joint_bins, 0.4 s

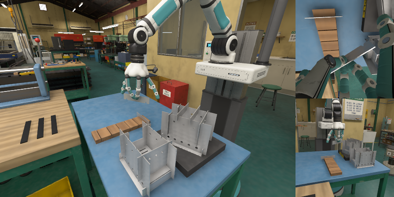R joints 9 36 93 5 45 -42, 655 -77 199, 10 5 -99, 86 50 11, 0, tips 0 -6 146, 94 -30 143, 6 7 147, -6 7 147, -90 -29 145. Torso joints 799. Base. Camera 979 422 427, -57 -73 -38, -79 62 0

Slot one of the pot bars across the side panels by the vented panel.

107 133 101 129 152 95 0 128 128 128 127 129 129 127 128 128 128 128 128 128 128 128 128 128 128 128
